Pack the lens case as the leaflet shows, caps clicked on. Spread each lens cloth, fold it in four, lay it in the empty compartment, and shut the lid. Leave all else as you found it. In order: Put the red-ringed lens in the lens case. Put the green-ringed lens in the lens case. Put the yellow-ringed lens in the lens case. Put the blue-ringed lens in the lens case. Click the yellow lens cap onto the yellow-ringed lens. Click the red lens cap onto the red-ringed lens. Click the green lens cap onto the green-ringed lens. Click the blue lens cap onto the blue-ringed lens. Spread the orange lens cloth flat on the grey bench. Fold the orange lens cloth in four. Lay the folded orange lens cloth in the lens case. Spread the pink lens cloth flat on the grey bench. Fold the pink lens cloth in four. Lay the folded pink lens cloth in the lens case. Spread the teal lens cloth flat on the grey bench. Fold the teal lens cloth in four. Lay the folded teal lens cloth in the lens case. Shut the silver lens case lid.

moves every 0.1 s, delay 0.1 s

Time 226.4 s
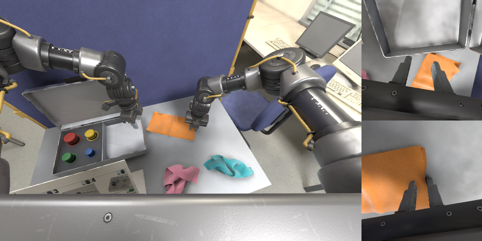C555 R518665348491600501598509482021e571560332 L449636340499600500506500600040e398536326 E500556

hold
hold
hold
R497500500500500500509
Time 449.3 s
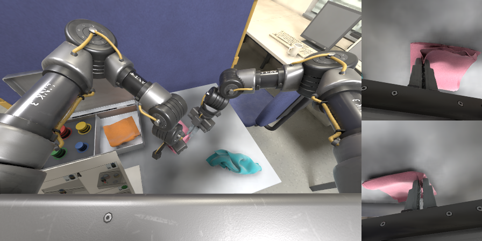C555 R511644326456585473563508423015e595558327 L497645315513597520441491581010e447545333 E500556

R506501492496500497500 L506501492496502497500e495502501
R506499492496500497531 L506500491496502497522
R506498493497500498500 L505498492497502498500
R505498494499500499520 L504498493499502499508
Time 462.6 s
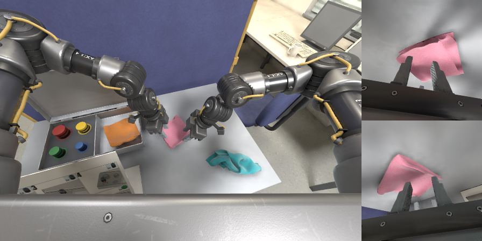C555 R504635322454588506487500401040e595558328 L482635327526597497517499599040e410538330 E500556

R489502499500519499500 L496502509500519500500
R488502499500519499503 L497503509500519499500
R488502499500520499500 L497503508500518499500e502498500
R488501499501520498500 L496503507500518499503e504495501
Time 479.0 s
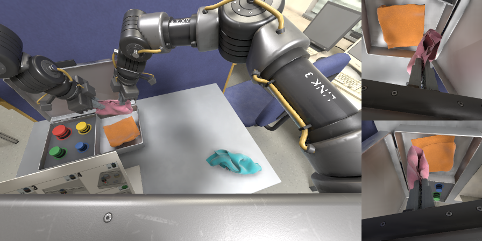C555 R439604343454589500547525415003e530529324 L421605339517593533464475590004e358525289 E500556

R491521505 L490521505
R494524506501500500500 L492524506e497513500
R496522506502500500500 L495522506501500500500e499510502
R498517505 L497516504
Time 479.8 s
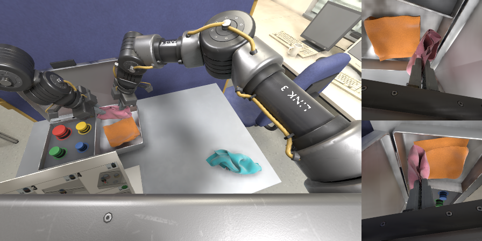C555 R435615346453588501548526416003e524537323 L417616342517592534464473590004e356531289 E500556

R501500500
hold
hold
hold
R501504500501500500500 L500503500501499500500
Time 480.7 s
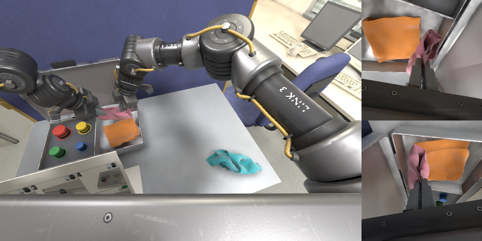C555 R435618346453588502548527416003e524539324 L417618342516592536464472589004e356533290 E500556

R503518493 L502518493502500500500
R504517491502500500500 L503517491502500500500
R504517490 L503516489
R504516488 L503516488
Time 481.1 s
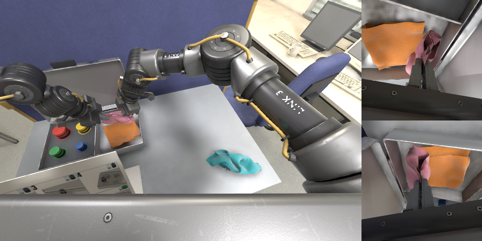C555 R436625344452588505547530417003e526544325 L418626340516591538464469588004e355538290 E500556

R504516487501500500500 L504515487501499500500
R505515488 L504514487
R505514487501499500500 L504513486502499500500
R505514487501498500500e503505501 L504513486e497515497
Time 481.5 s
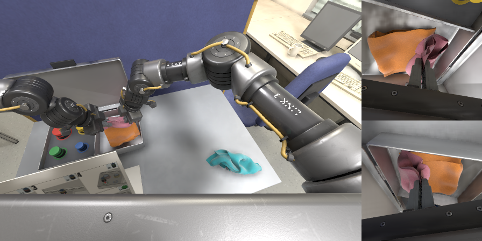C555 R437631340452588506547532418003e528548326 L419632335516591540463468587004e355542290 E500556

R505514487 L504513486501499500500e498517497
R505513487502499500500 L504513485501498500500e499514500
R504512486502499500500 L504512485502498501500
R504509489 L503509488
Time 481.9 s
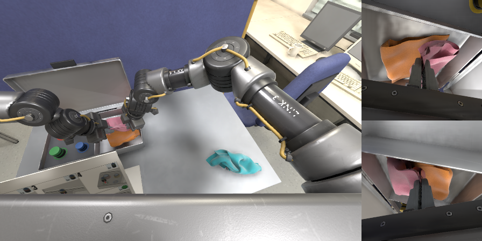C555 R439637334451587507548534419003e529551326 L421638329515590542462466586004e355548290 E500556

R503507493501499500500 L502506492
hold
hold
R501500500
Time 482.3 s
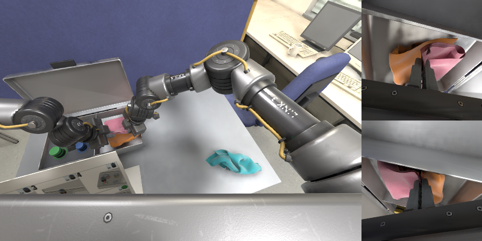C555 R439640331451587508549535420003e530552326 L422640327514589543462465586004e355550290 E500556

L500499499
hold
R501501500499500499500 L500500499499499499500
R501502499497500499500 L501502499498499499500
R502503497495500499514 L501503497496500499514
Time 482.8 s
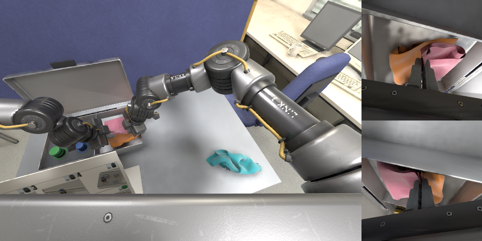C555 R440640331452587506549533419003e530552326 L422640326514590542461466586004e355550290 E500556

R504503494494500498510 L502503493494500498509
R505502492493499498521 L503502491492500498520
R504501490492499498500 L504501490492500498500
R504501490493499498512 L505501490493500498515
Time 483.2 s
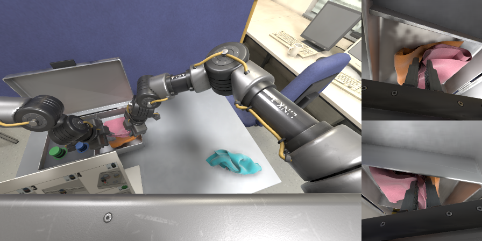C555 R441641328454589498551524417024e530554326 L423641323516593533461475589023e356549292 E500556

R504501490494500499500 L505501490494500498500
R504500489495500499500 L504500489495500499500
R504500489496500499500 L504500489496500499500
R503499490 L504499490
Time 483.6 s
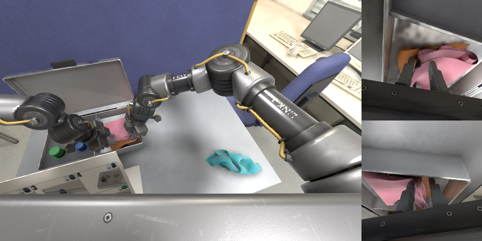C555 R443641324455589491551518416028e531554327 L424641319518595527460482590028e356548292 E500556

R503498491 L503499491
R502495493 L502495493
R502490495 L501490495
R501483498 L501483498
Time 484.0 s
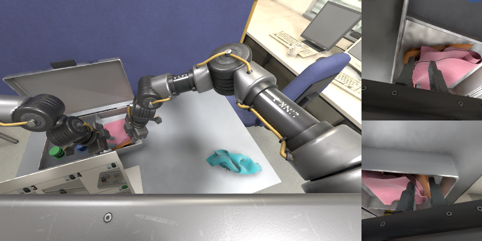C555 R443639322455589491551517416028e532553327 L425640316518595526460483590028e356547292 E500556

R500477500e501482502 L500477500
R501471505e503476502 L501472505
R503466510 L503466510
R507463515 L507462515
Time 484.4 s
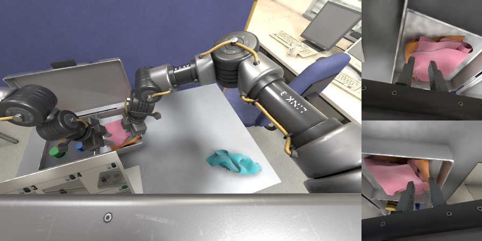C555 R444631322455589491551517416028e533548328 L425631317518595526460483590028e356543292 E500556

R512463517 L512462518e514466511
R512466515 L513466516
R512474512 L512474512
R507484506 L508484506
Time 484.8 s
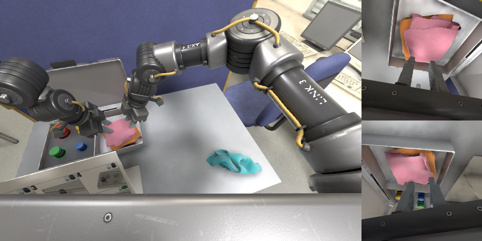C555 R448616329455589491551517416028e538536329 L430616324518595526460483590028e361528295 E500556

R503493503 L504493503
hold
hold
hold
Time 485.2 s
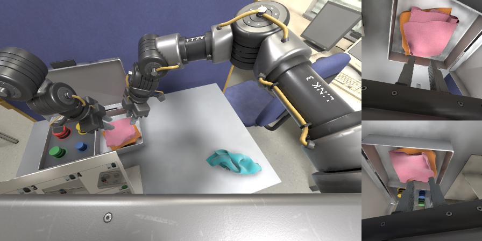C555 R449614330455589491551517416028e540535329 L431614325518595526460483590028e362527296 E500556

hold
R500495500e500493500 L500495500e500495500
R500487500e500485500 L500487500e500487500
R500478500e500477500 L500478500e500478500
R501472499e500473500 L500472499e500473499
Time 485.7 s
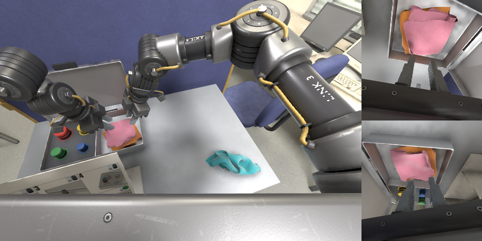C555 R449614330455589491551517416028e540535329 L431614325518595526460483590028e362527296 E500556

R501468499e501470500 L500469499e500471499
R500470499e500472500 L500470500e500472499
R500474500e500474500 L500474500e501474500
R500480500e499478500 L500480500e501478502
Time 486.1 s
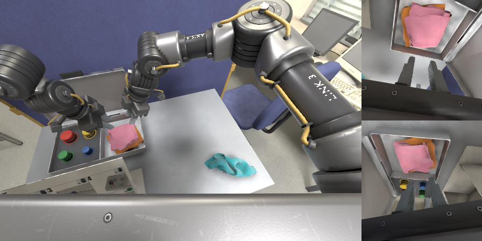C555 R449613330455589491551517416028e540535329 L431613325518595526460483590028e362527296 E500556

R500489500e499486500 L500489500e502487503
R500496500
hold
hold
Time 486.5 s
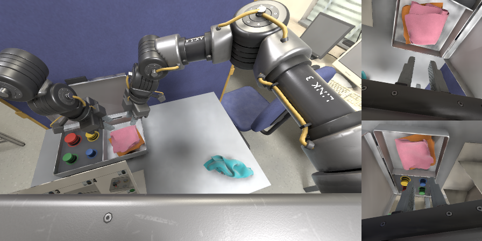C555 R449614330455589491551517416028e540535329 L431615325518595526460483590028e362527296 E500556

hold
hold
R509501503499501499500 L508501500498499499500
R520503507499502498504 L516503501496498498500
R534505512499504497500 L527506502494496496500
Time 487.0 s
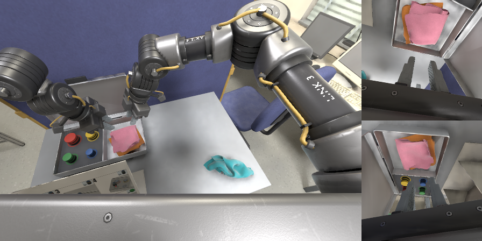C555 R450614330456589491551517416028e540535329 L431615325519595525460484590028e363527297 E500556

R544507516499506497500 L535507502492494495500
R549507518499506497500 L539508502491493495500
R550507517499506496500e539498505 L540508502491493494500
R549507517499506496500e537497503 L539509503491493494500
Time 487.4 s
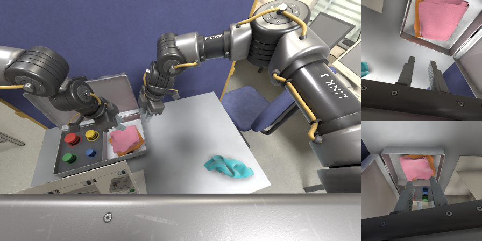C555 R465617335458591493546514412032e553535331 L443617325523596517453495588028e372527307 E500556

R547507516499507495500e534495501 L539509503491494494500
R547507516498507496500 L539509503492494494500
R549506516498506496500 L540509502491493494500e527509520
R549506517499506496500 L540508502491493494500e525509518
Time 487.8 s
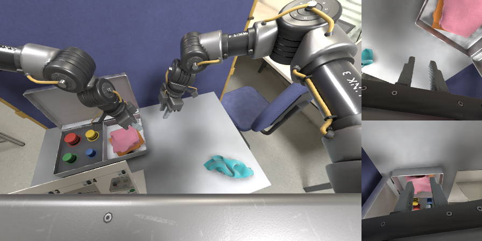C555 R484619342463593495538510408032e567534332 L459621327529595508445509583028e383530316 E500556

R549506517499506495504 L540508502491493494500e525511517
R548506517499506495500 L539508502492494494500
R547506516499506496500 L538508502492494494500
R545508514499506496500 L538510500491493494500
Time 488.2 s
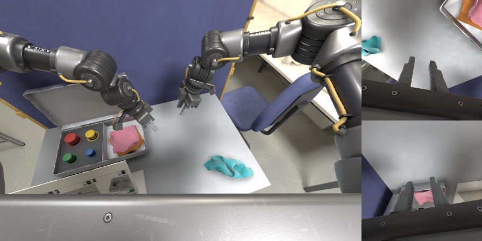C555 R505622349468595496530506405036e582534330 L476625327536593499439525575028e395537325 E500556

R542508512499506496500 L539511498491493493500
R538509509499505496500 L541515493490492493500
R533509505499504497500e518500495 L541517488489492492500e521528509
R529510502499504498503 L542520483488491492500
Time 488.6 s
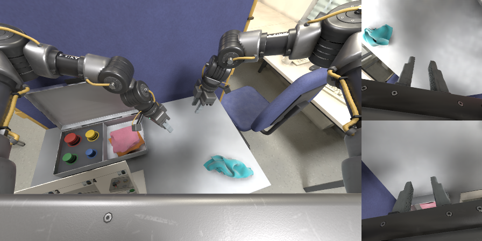C555 R519625353472596497524504403036e589535329 L489629326543590492435538566028e401544328 E500556

R527510501499504498500 L543522481489491492500
R527512500499504497500 L544523480489491492500
R526512501500503497496 L543522481489491492503
R526512501500503498500 L542522482488491492500e521539499
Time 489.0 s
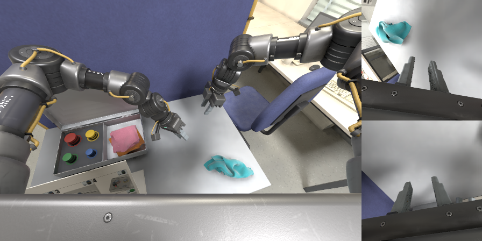C555 R531630353475597497518501402039e597536326 L508639319555582483432555549028e413561330 E500556

R526511501500504498500 L542522482488491492500
R527511500499504498500 L542522482488490492496
R526511500499504497500 L541522483489491492495
R521509500 L532517487491493493500
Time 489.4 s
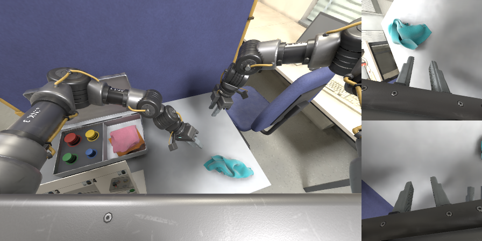C555 R542634354478597497514501401035e603539324 L524647311565573478434569530029e421577328 E500556

R514506500 L521511491495495495500
R506503500500501499500 L509505496498497498500
L503502498
hold
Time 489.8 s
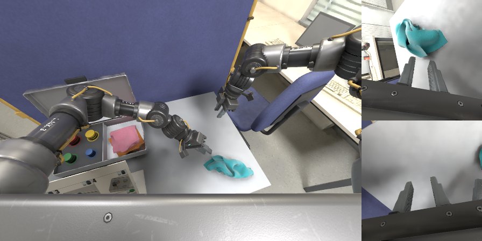C555 R546637354479598497512500401035e605540323 L532651308570567477436574521026e424584326 E500556

hold
hold
L502502499
L505505498
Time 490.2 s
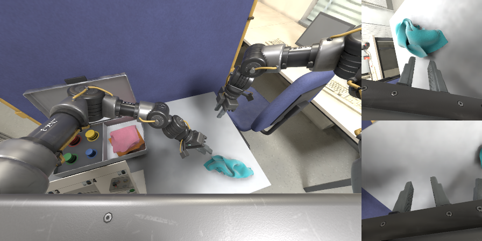C555 R546637354480598498511500401035e605540324 L532651308570567477436574521026e424584326 E500556

L508509497e510505499
L511512497e512506499
Re500496500 L512513497
L513513496500500500503
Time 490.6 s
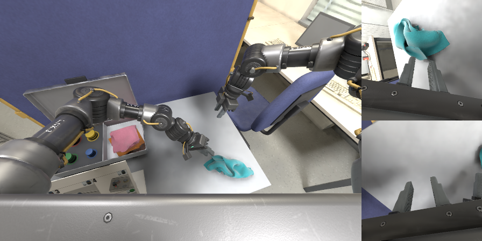C555 R546636354480598498511500401035e605539324 L536655307570567477436574521026e429586325 E500556

R500499500 L512514496
L511514495
L508510497500500500495
L506507498
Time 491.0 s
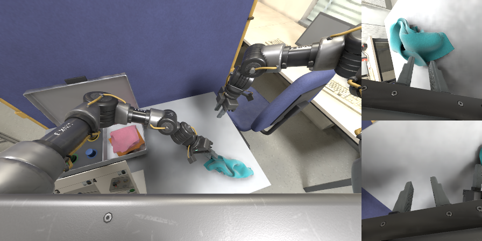C555 R546637354480598498511500401035e605539324 L540661306570567477436574521025e433590324 E500556

hold
hold
hold
L499500500500500500490
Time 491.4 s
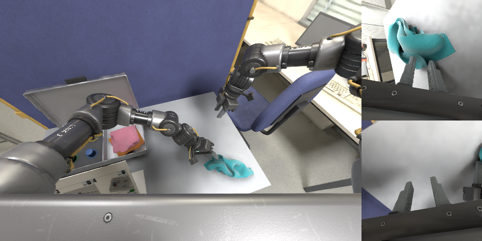C555 R546636354480598498511500401035e605539324 L541662305570567477436574521024e434591323 E500556

L500500500500500500490
L500500500500500500503
hold
L500499500500500500491
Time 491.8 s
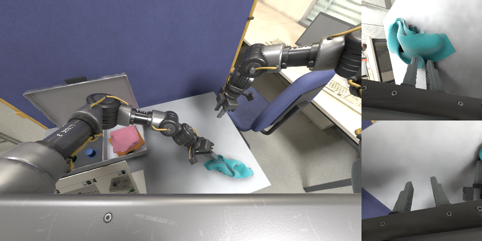C555 R546637354480598498511500401035e605539324 L541662305570567477436574521017e434591323 E500556

L500500500500500500491
L500500500500500500491
L500500500500500500496
L500499500500500500504
hold
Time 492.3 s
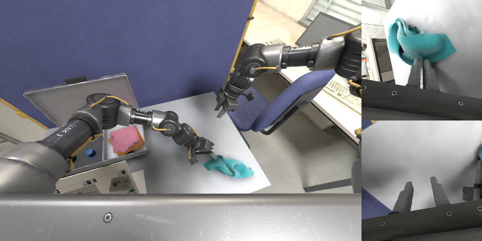C555 R546637354480598498511500401035e605539324 L541662305570567477436574521010e434591323 E500556

L500500500500500500496
hold
L500500499500500500496
hold
